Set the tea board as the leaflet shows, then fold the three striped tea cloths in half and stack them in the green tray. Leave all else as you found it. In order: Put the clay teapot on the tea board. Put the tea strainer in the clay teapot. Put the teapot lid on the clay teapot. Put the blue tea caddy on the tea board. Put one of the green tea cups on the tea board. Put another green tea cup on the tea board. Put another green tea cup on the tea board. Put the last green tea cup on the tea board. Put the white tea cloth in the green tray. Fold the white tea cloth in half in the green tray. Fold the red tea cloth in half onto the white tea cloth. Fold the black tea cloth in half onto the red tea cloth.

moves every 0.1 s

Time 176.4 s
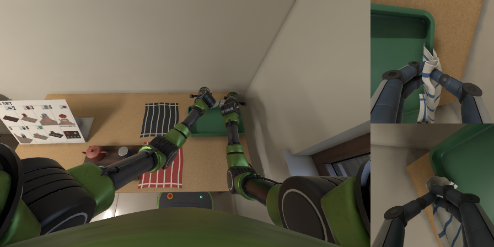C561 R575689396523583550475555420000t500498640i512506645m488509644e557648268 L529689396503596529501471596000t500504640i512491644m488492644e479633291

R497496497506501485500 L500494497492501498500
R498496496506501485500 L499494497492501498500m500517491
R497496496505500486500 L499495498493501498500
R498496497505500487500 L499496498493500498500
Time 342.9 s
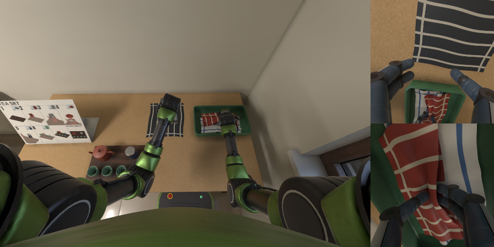C561 R560717376506596526480526406011t500487645i512514647m488515647e555657259 L481688364500600500491500600061t500540646i512462646m488462646e453655269

Rt500505500i500495500m500495500
Rt500505500i500495500m500495500
Rt500505500i500495500m500494500
Rt500505500i500494500m500494500
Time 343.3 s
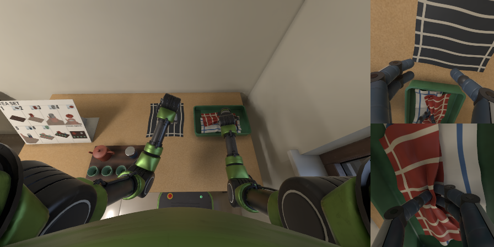C561 R560717376506596526480526406002t500491646i512509647m488510647e555657259 L481688364500600500491500600061t500540646i512462646m488462646e453655269

Rt500506500i500494500m500494500
Rt500507499i500493499m500493499
Rt500502499i500492499m500492499
Rt500510496i500493497m500492497
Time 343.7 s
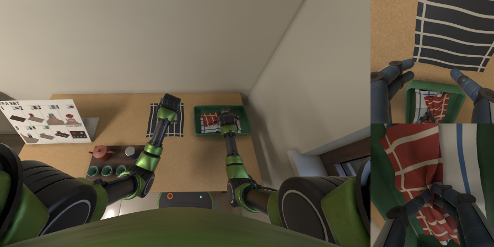C561 R560717376506596526480526406000t500490648i512505648m488506648e555657259 L481688364500600500491500600061t500540646i512462646m488462646e453655269

Rt500523488i500484492m500483492
Rt500533479i500477486m500476486
Rt500534477i500475485m500474485
hold
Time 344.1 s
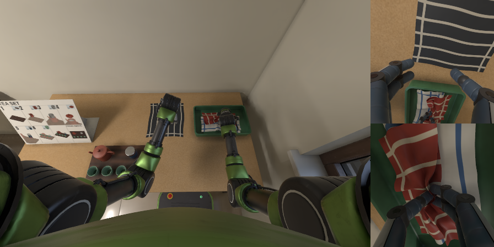C561 R560718376506596526480526406000t500494646i512504647m488504647e555657259 L481688364500600500491500600061t500540646i512462646m488462646e453655269

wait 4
R499497500
R499495499
R499491499m500476486
R500489498
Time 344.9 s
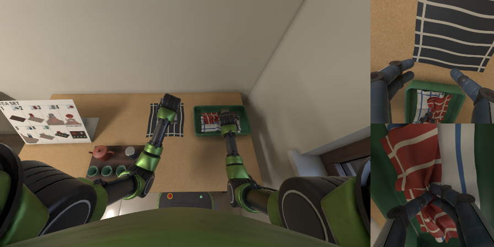C561 R560716376506596526480526406000t500494646i512504647m488504647e555657259 L481688364500600500491500600061t500540646i512462646m488462646e453655269

R500485498
R500484498
R500482498498500500500
R500482499497500501500
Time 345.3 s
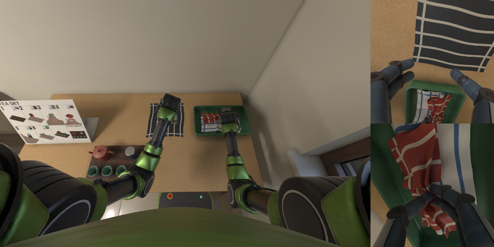C561 R560711375506597525480525405000t500494646i512504647m488504647e555657258 L481688364500600500491500600061t500540646i512462646m488462646e453655269

R500483500496500501500
R500485500496500501500
R500488500
R499490499498500500500
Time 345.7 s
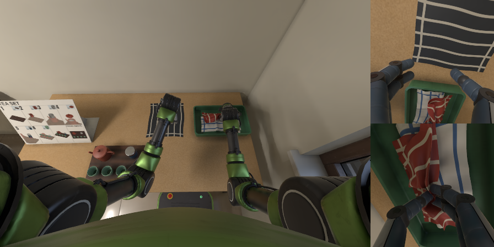C561 R560707376505598521480522404000t500494646i512504647m488504647e555657260 L481688364500600500491500600061t500540646i512462646m488462646e453655269

hold
hold
hold
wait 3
R500500499
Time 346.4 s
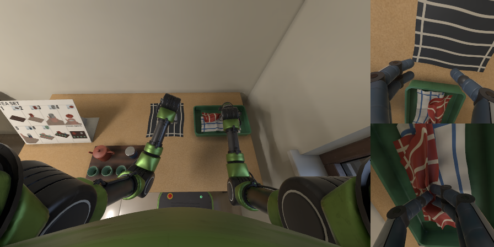C561 R560706375505598520480521404000t500494646i512504647m488504647e555656260 L481688364500600500491500600061t500540646i512462646m488462646e453655269

R500502498
R500505497499500501500
R499507497
R499509496498500501500
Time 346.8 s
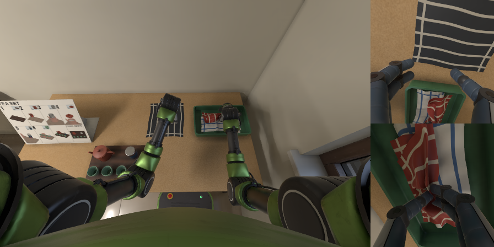C561 R560707375504598520480520404000t500494646i512504647m488504647e555656260 L481688364500600500491500600061t500540646i512462646m488462646e453655269

R499510495498500500500
R499511494498500500500
R499511493498500500500
R500510493498500501500
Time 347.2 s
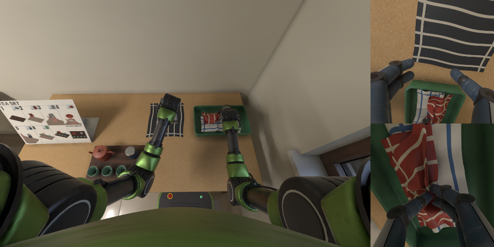C561 R560711373504598517480518404000t500494646i512504647m488504647e555657260 L481688364500600500491500600061t500540646i512462646m488462646e453655269

R500510492497500501500
R500509492
R500508492498500500500
R500506493498500500500
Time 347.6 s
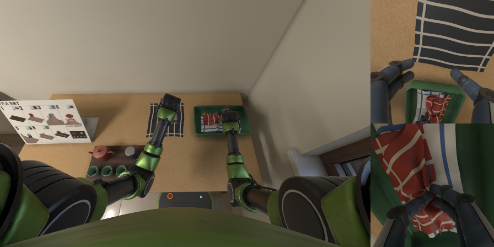C561 R560714371503599515480515403000t500494646i512504647m488504647e555657259 L481688364500600500491500600061t500540646i512462646m488462646e453655269

R500504495
hold
hold
hold
R500499499
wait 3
R500497500
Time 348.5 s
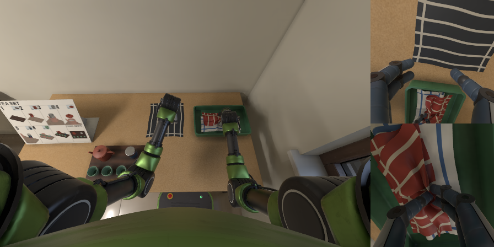C561 R560715370503599514480514403000t500494646i512504647m488504647e555657259 L481688364500600500491500600061t500540646i512462646m488462646e453655269

R500494501
R500490503499500500500
R499486505
R499482508498501501500 L500498498
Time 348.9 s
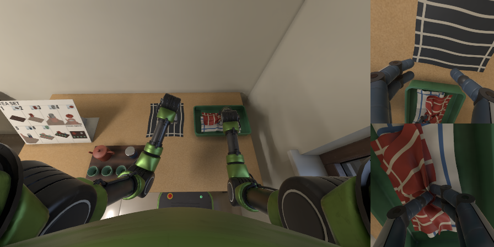C561 R560713371503599513480513403000t500494646i512504647m488504647e555657260 L481688364500600500491500600061t500540646i512462646m488462646e453655269

R499478510497501501500 L499497498
R499472512497501501500
R500468513496501501500 L499497497
R499464513496501501500 L500496497501500500500
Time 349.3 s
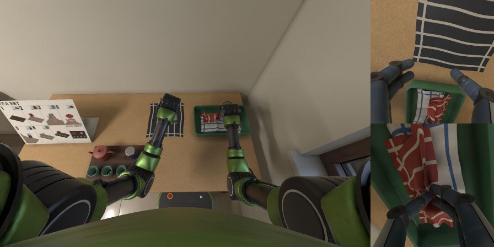C561 R560705375502600510478510403000t500494646i512504647m488504647e555655265 L481687364500600500491500600061t500540646i512462646m488462646e453655268

R499461512496501501500 L500495496503499499500t500499500i500501500m500501500
R499460510497501501500 L500495495507497498500
R499459508497502500500 L499495494510496498500
R499458507497502500500 L499495494513495498500t500496500i500503500m500503500
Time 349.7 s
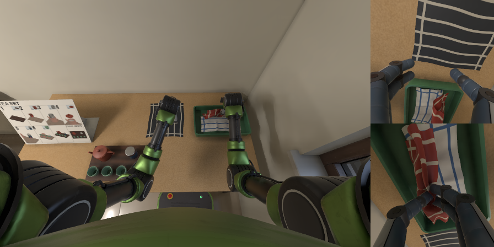C561 R560693378501600506477506403000t500494646i512504647m488504647e555653272 L481686363502600506489495599060t500539646i512462646m488462647e452656265

R498457505497502500500 L500495494514495498500t500499500i500501500m500501500
R498457505497502501500 L500495493514494497500t500496500i500503500m500503500
R498457505497502501500 L501494493514494497500t500499500i500501500m500501500
R498458504497502501500 L501494492514494497500
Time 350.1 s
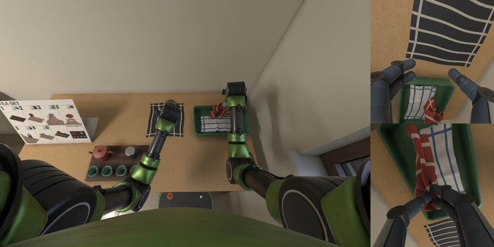C561 R559679380501600503475503403000t500494646i512504647m488504647e555651279 L481684361504598521482480596054t500536646i512465647m488465647e449657256

R497458503497502501500 L502493491514495497500
R496461501500502501500 L502493491514495494500
R494464499502502501500 L501494491515495490500t500499500i500501500m500501500
R493467498505502501500 L501495491515495487500t500499500
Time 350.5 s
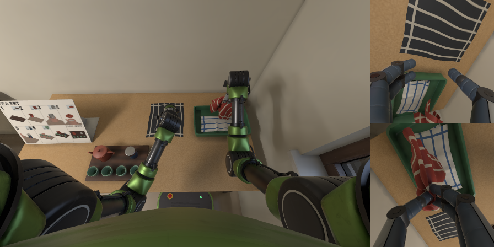C561 R558667381500600502472502404000t500494646i512504647m488504647e554649285 L482682359507593536475466591054t500536646i512465647m488465647e445658248

R492469496505501500500 L501495491515495485500
R491470495506501500500 L502495491516495485500i500501500m500501500
R491471495506501501500 L502495491516495484500t500499500
R491471495507502501500 L503495491516495484500i500501500m500501500
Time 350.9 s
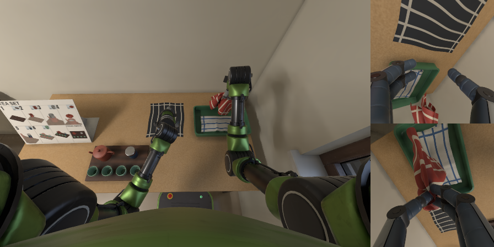C561 R555657380499600508471508405000t500494646i512504647m488504647e553648286 L483681357519583553464456582053t500535646i512466647m488466647e440657238

R491471495507502501500 L503495490515495484500
R490471495507501501500 L504494490516495485500i500501500m500501500
R490471495506501501500 L504495490516496485500t500499500
R490471495506501501500 L504495490516496484500t500495499i500503499m500503499
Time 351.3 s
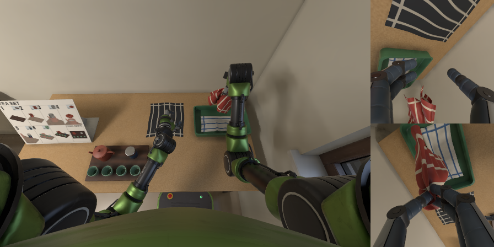C561 R552648379498599516469515406000t500494646i512504647m488504647e552648286 L484679355529568567451450571051t500534646i512466647m488466647e435656229

R491471495506502501500 L505495490516496484500t500499500i500501500m500501500
R490471495507501501500 L506495490516495484500t500496499i500503500m500503500
R489472495507501501500 L506495491515496484500t500501500i500500501m500500501
R489474494507501501500 L506495491513498482500
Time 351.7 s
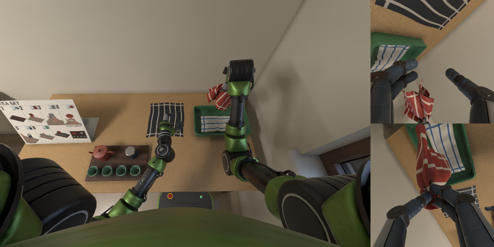C561 R549639378497597523468521408000t500494646i512504647m488504647e551648287 L486677353535550579439448560046t500531645i512468646m488468647e431654225

R489476494507501501500 L506495492511501481500i500500501m500501500
R489478494507500502500 L505496492509503480500i500501500m500501500
R488479495507500502500 L506496493508505479500
R488480495507500502500 L506497493507506479500
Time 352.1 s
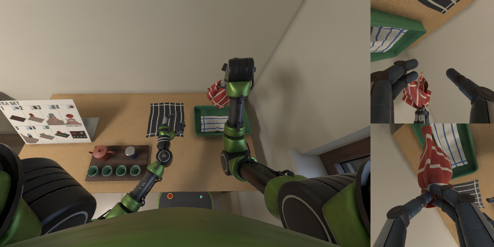C561 R546631377496595531467528410000t500494646i512504647m488504647e549648287 L488675350545532583430455555047t500533645i512468647m488469647e429653222

R487480495508500502500 L506497493506506479500
R487480494508500502500 L506497493506506479500
R487481494508500502500 L506497493507505479500
R487481494507500502500 L507497493507505479500
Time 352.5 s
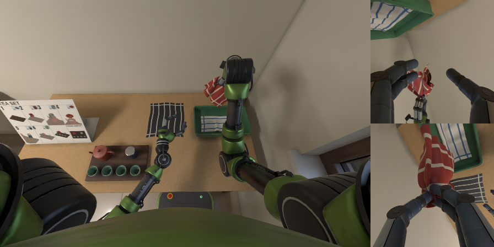C561 R541625376494592539466535413000t500494646i512504647m488504646e548648286 L491674349556514582425468557047t500533645i512469647m488469647e429653220

R486481494507499502500 L507497494507506479500i500501500m500501500
R487480494508499502500 L508497494507506478500t500499501
R487480494508500502500 L507497494506506479500
R487481494508500502500 L508497494506505479500t500499500
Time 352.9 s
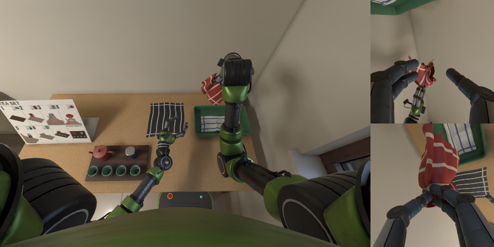C561 R537619374492588547466541416000t500494646i512504647m488504646e546648286 L493673347562493578422482560046t500532646i512469647m488469647e430653222

R488482495507500502500 L507498494506505481500
R489484495506500501500 L507498495506504482500
R491486495505500501500 L506498495505504485500
R492488496505500501500 L505498496504504487500
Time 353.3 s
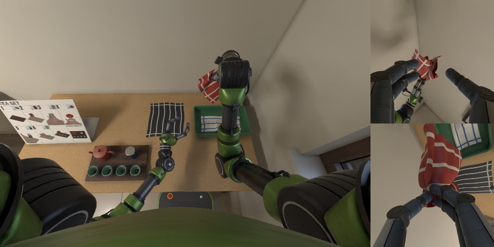C561 R533613373490584553465547419000t500494646i512504647m488504646e544648286 L495672345563476574423494563045t500531645i512469647m488470647e431654225

R494490497504500501500 L504498496503503490500
R495492497503500501500 L503499497503502492500
R497494497502500501500 L502498498502501494500
R498496498
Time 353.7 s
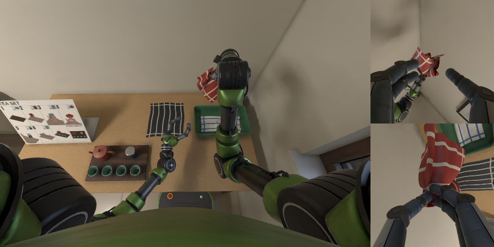C561 R531611373489582556464549421000t500494646i512504647m488504646e543648285 L496671344562467571424499565045t500531645i512469647m488470647e432655227

L501499499
hold
hold
hold
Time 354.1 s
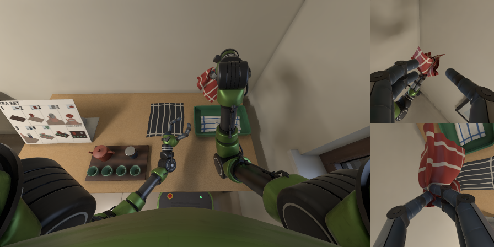C561 R531610372489582556464549421000t500494646i512504647m488504646e543648285 L497671344561466571424500565045t500531645i512469647m488470647e432655227

hold
hold
hold
R501500498
hold
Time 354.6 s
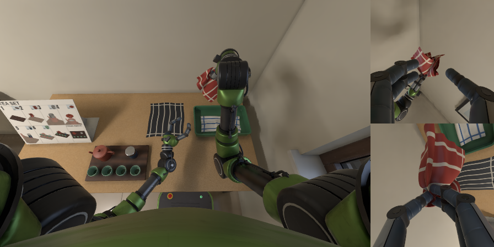C561 R531610372489582556464549421000t500494646i512504647m488504646e543648285 L497671344561466571424500565045t500531645i512469647m488470647e432655227

hold
R501499499
hold
hold
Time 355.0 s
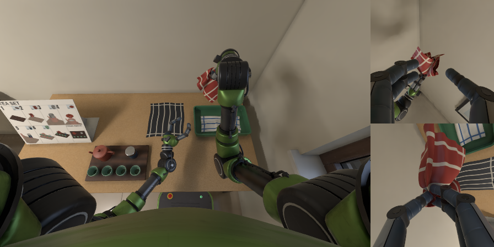C561 R531610372489582556464549421000t500494646i512504647m488504646e543648285 L496671344561466571424500565045t500531645i512469647m488470647e432655227

hold
hold
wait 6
R500499498501499500500 L501499500501501499500
R500498498501498500500 L503498500501502499500t500499500i500501500m500501500
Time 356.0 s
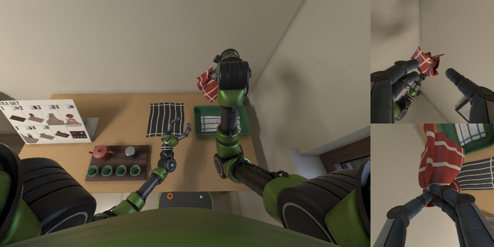C561 R531610372489582556465550421000t500494646i512504647m488504646e543648285 L497671345561465571425500566045t500531645i512469647m488470647e432655227

R499498497500496500500 L505497502502503498500
R499497497500495500500 L508495503503504497500
R498497496500493500500 L511494506504505495500
R498496496500492500500 L513492507505506494500
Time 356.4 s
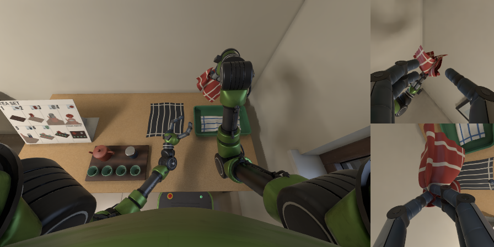C561 R531610372486582556469550419000t500494646i512504647m488504646e544648285 L499670346563461567428501569044t500531645i512470647m488470647e434656229

R497496496500490500500 L515491508506506493500
R497495495500490500500 L516491509506507492500
R497495495500489500500 L517490509506508492500
R497495495500489500500 L518490510506508492500t500499500i500501500m500501500
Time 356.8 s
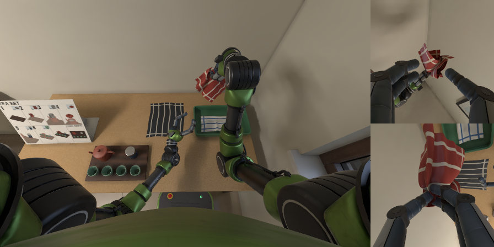C561 R529608371480582553479550416000t500494646i512504647m488504646e545648286 L504667349564451559433502575043t500531645i512470647m488470647e438657236

R497496495500488500500 L518490510507508492500
R497496495500489500500 L517490510507508492500
R496496495500489501500 L517489510507508492500
R496495495500489501500 L517489509506508492500i500501500
